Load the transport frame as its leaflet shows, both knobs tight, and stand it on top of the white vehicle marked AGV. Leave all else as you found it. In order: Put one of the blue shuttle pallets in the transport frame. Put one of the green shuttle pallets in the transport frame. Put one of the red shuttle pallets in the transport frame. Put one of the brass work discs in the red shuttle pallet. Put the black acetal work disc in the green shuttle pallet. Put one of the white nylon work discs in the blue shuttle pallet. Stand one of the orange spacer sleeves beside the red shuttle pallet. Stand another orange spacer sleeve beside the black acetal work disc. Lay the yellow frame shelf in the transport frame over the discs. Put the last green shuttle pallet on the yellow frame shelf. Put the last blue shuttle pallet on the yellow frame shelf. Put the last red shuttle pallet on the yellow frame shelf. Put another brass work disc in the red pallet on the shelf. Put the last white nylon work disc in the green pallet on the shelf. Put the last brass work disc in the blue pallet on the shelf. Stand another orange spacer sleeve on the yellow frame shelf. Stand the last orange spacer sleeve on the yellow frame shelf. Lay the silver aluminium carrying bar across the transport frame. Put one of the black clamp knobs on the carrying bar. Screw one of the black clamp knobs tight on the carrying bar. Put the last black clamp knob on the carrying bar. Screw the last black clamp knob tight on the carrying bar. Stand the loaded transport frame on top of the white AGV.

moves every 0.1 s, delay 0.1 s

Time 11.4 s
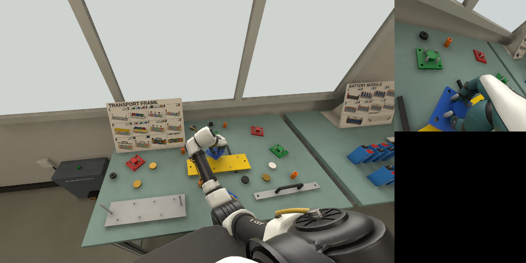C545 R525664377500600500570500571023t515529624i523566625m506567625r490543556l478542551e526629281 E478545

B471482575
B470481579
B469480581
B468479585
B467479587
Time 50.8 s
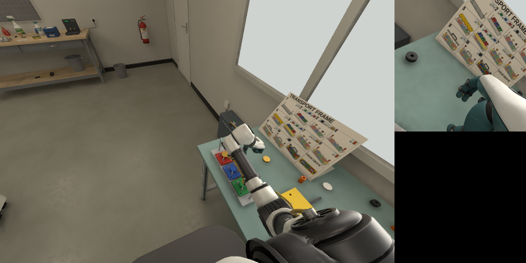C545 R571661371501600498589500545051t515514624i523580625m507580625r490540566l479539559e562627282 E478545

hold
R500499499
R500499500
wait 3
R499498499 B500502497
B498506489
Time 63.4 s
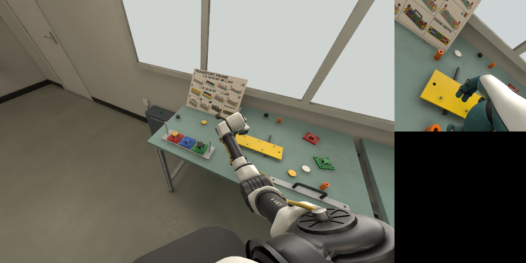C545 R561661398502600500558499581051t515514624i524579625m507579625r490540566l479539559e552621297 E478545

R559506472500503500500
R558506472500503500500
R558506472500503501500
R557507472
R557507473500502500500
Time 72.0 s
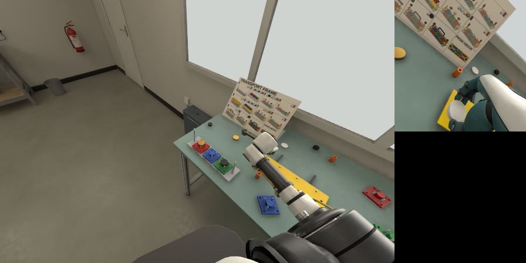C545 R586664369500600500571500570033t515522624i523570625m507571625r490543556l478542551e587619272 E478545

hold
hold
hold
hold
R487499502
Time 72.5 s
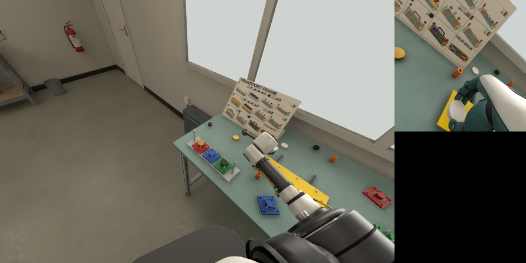C545 R585664369500600500571500570033t515522624i523570625m507571625r490543556l478542551e587619272 E478545

R472499505
R454499508500501500500t501519496m499491497
R444498509t501517496i499492498m499492497
R436498510500502500500
R434499511
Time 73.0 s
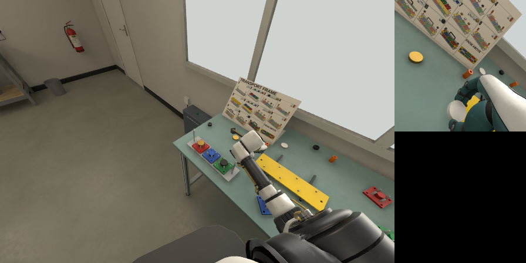C545 R567664372500600500572500569033t515522624i523570625m506570625r490543556l478542551e561629277 E478545

R433500511
R434501511500501500500
R437502510
R440503509500501500500
R452503507500501500500t501519495i499491498m500491497
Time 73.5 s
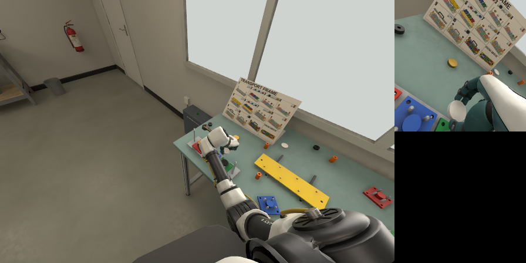C545 R534665377500600500574500568033t515522624i523570625m506570625r490543556l478542551e530629283 E478545

R465502505t501518496
R482500502t501519495
Rt501518496
R500498499
Rm500492498
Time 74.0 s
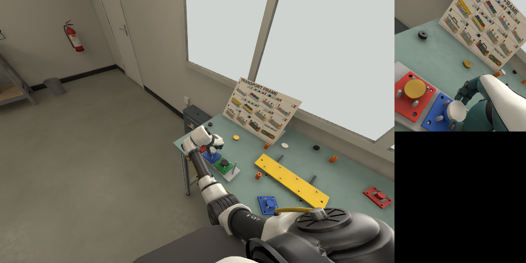C545 R522666379500600500574500567033t515522624i523570625m506570625r490543556l478542551e523627285 E478545

hold
R499498499
R499499499
R499503498t501517496i499492499
R500508498500500499500
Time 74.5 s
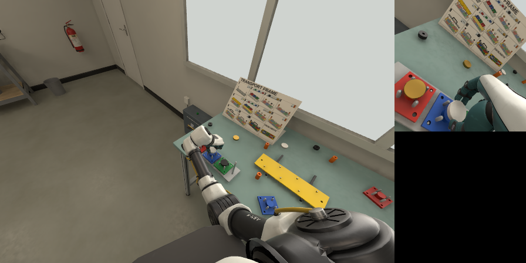C545 R522667379500600500574500567033t514522624i523570625m506571625r490543556l478542551e523627285 E478545

R500509498
R499506499t501516496
R499505499
R499505499t501515497m500492497
R500503499i499493498
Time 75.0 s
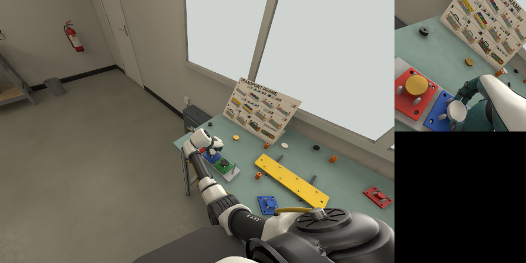C545 R522671379501600500574500567033t514522624i523570626m506571625r490543556l478542551e523627284 E478545

hold
Rm500493498
hold
Rt502517496i499492498
hold
Rt501513497i500494499m500494498
Rt500504500i500498500m500498500
Rt500499500i500501500m500501500
Rt500497500i499503500m500503500
Rt500495500i500505500m500505500
Rt500494500i500507500m500507500r500498503l500499504
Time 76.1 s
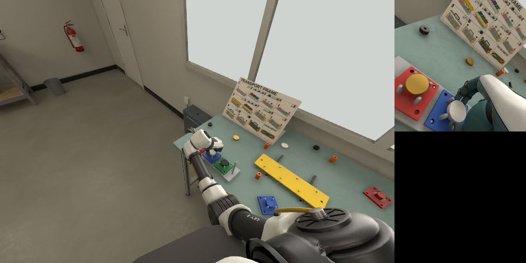C545 R522672379501600500574500567038t514519624i523572625m506573625r490543556l478542551e523627284 E478545

Rt501496500m500505500r500497504l500499503
Rr500498506l501498506
R499497499l500500503
R499491499l500500503
R502485499r500500502l500500502
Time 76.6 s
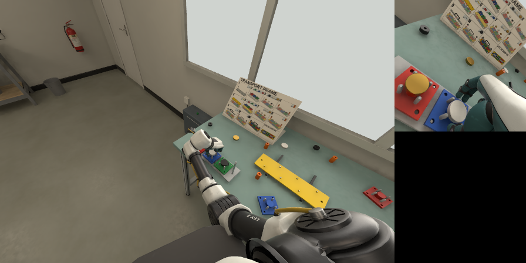C545 R522672379501600500574500567049t515515624i524578625m506579625r490540562l478540556e523627284 E478545

R512480497r500500502
R526480495r500500502
R541481493t500501500r500500502l501500501
R550485490
R555489485
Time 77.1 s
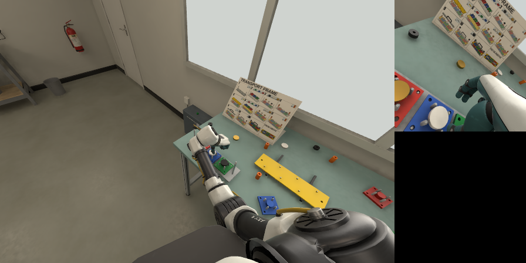C545 R535663378501600500574500567049t515515624i524579625m506579625r490540565l478540558e535630283 E478545

R555493480l500499501
R553496473
R549499468500501500500
R545503463
R541507461
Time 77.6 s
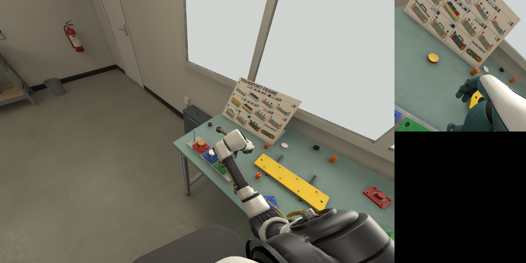C545 R561662365500600500575500566048t515515624i524579625m506579625r490540566l478539560e564631270 E478545

R537510460
R533512462
R526510470
R518507478
R509503488
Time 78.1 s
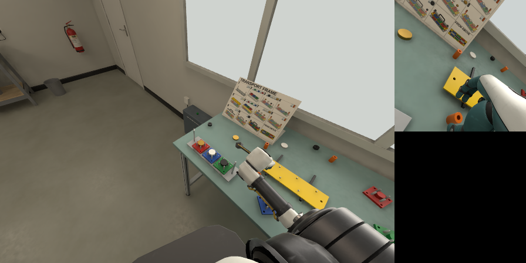C545 R578667348500600500575500566048t515515624i524579625m506579625r490540566l478539560e590620255 E478545

hold
hold
hold
hold
hold
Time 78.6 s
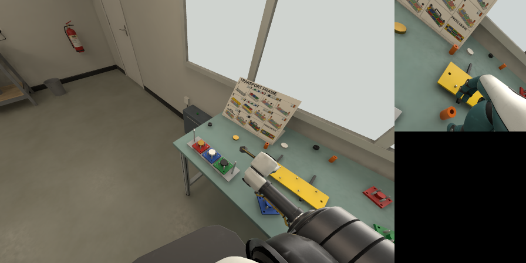C545 R580668346500600500575500566048t515515624i524579625m506579625r490540566l478539560e592619254 E478545

R499500501
hold
hold
hold
R499503500500499500500t500505500i500495500m500495500
R499507500
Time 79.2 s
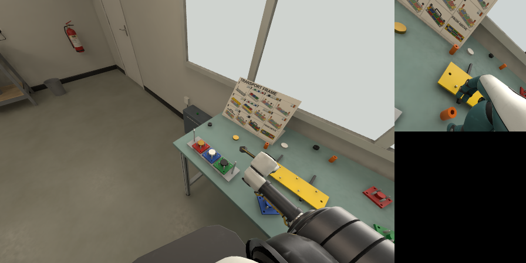C545 R580669346500600500575500567047t515516624i524578625m506578625r490540566l478539560e591619254 E478545

R499510500t500505500i500495500
R499509500t500504500i500496500m500496500
R499509500t500506499i500496499m500497499l501500499
R499509500t500502500i500498500m501498500l501500500
R499508500t500508498i500496499m500496499r500500499l500501499
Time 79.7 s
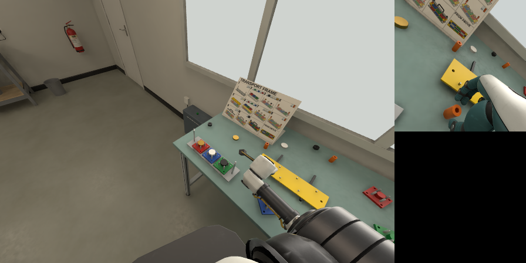C545 R580674346500600500574500567032t515524624i524570625m506571625r490540566l479539559e588622252 E478545

R499506500t500498500i500501500m500501500r500500501l500500501
Rt500498500i500501500m500500501
Rm500501501r500500501l500500501
R499499500
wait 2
Rt500510501i500489501m500490500
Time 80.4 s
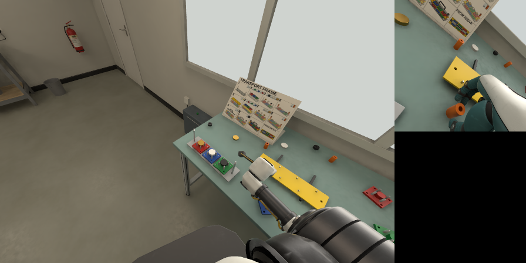C545 R580676346500600500574500567033t515523624i524571625m506571625r490540566l478539560e586623252 E478545

Rt500507499i500498500m500496499r500500499l501500499
Rt500503500i500497500m500496500l501500500
Rt500504500i500495500m500496500
Rt500502501i500495500
Ri500495500
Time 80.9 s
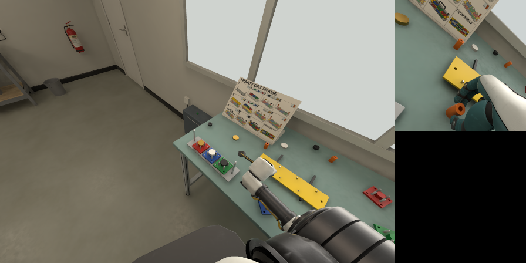C545 R580676346500600500574500567019t515530624i524564626m506563625r490540566l479539560e586623252 E478545

Rt500504499i499497499m500498499
Rt501511496i499494498m500496498r500500498l500500498
R499494501t501514495i499493497m500495497r500500497l500500497
R498484501t501511496i499494498l501500497
R490477510500498500500t501513497i499492498m500494498r500500497l501500497
